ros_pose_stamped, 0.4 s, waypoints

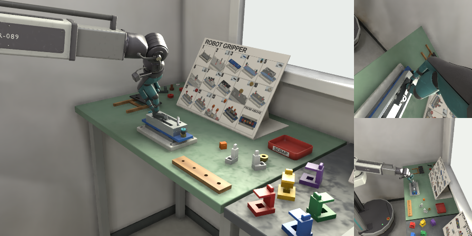R 610 -242 99, 20 -27 -94, 29 93 -21, 0, tips 16 38 122, 16 62 122, 7 33 70, -8 29 64, -17 30 56. Base. Camera -284 -965 529, 76 53 -38, 58 -82 0
pose: {position: {x: 0.6096, y: -0.2423, z: 0.0989}, orientation: {x: 0.134, y: 0.976, z: -0.122, w: 0.121}}
gripper: {position: 0.0000}
thumb: {thumb_x: 0.0164, thumb_y: 0.0381, thumb_z: 0.1220}
index: {index_x: 0.0164, index_y: 0.0621, index_z: 0.1223}
middle: {middle_x: 0.0069, middle_y: 0.0328, middle_z: 0.0702}
ring: {ring_x: -0.0080, ring_y: 0.0287, ring_z: 0.0642}
little: {little_x: -0.0168, little_y: 0.0305, little_z: 0.0561}
base: {forward: 0.0000, left: 0.0000, turn_left: 0.000}

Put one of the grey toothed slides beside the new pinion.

pose: {position: {x: 0.6092, y: -0.2421, z: 0.0960}, orientation: {x: 0.132, y: 0.976, z: -0.122, w: 0.122}}
thumb: {thumb_x: 0.0181, thumb_y: 0.0511, thumb_z: 0.1169}
index: {index_x: 0.0176, index_y: 0.0523, index_z: 0.1204}
middle: {middle_x: 0.0069, middle_y: 0.0329, middle_z: 0.0702}
ring: {ring_x: -0.0077, ring_y: 0.0292, ring_z: 0.0634}
little: {little_x: -0.0158, little_y: 0.0306, little_z: 0.0577}
